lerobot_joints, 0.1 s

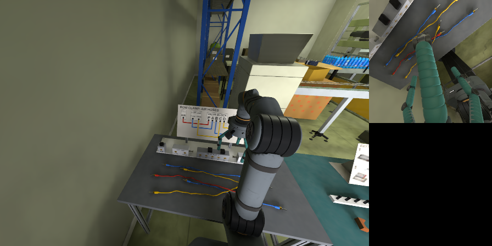R joints -9 13 5 98 -27 92 -31, 512 7 351, 0 0 -100, 0 -100 0, 128. Torso joints 856. Base. Camera 27 184 856, 80 14 -58, 17 -99 0
{"j1.pos": -9.5, "j2.pos": 13.2, "j3.pos": 5.4, "j4.pos": 97.8, "j5.pos": -27.2, "j6.pos": 91.6, "j7.pos": -30.9, "grip.pos": 100, "t1.pos": 855.5, "forward.pos": 0.0, "left.pos": 0.0, "turn_left.pos": 0.0}

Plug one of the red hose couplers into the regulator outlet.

{"j1.pos": -9.6, "j2.pos": 13.2, "j3.pos": 5.5, "j4.pos": 97.8, "j5.pos": -27.2, "j6.pos": 91.6, "j7.pos": -30.8, "grip.pos": 100, "t1.pos": 855.5, "forward.pos": -0.1, "left.pos": 60.3, "turn_left.pos": 0.0}
